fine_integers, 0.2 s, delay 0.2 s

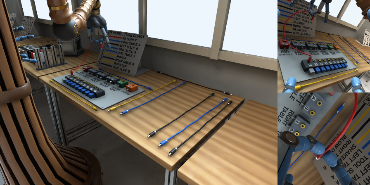R 517 134 229, 9 7 -99, 99 -7 8, 2, tips 0 -10 164, 121 0 174, 0 11 165, -121 0 174. L 123 298 244, 84 -55 2, -19 -26 95, 195, tips 0 110 179, 110 0 179, 0 -109 179, -109 0 179. Camera -220 -1006 505, 63 64 -44, 72 -70 0
51706,13362,22935,22885,21315,1738,174,0,-1041,16439,12133,-38,17428,-30,1093,16463,-12090,17,17434,12276,29774,24392,15618,5384,10292,19540,0,10976,17861,11007,1,17863,-1,-10940,17937,-10927,-1,17931

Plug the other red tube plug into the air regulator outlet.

50516,17956,22021,22592,21701,1380,0,0,-507,16049,12192,-37,17446,-35,223,15854,-12070,45,17457,12286,29799,24387,15622,5380,10290,19540,0,11028,17867,11018,0,17854,-1,-10982,17921,-10993,-1,17949
